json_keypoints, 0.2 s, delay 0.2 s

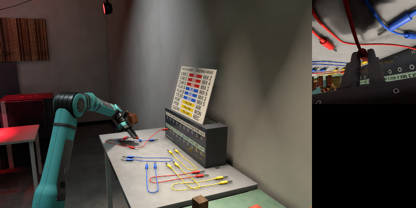R 490 645 57, 58 -44 -68, 60 80 -1, 14. Camera 391 -941 604, 15 97 -20, 99 -15 -1
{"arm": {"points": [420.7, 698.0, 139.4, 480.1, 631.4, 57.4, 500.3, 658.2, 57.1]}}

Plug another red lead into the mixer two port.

{"arm": {"points": [506.1, 659.0, 167.8, 592.7, 641.9, 85.8, 594.3, 661.9, 85.8]}}
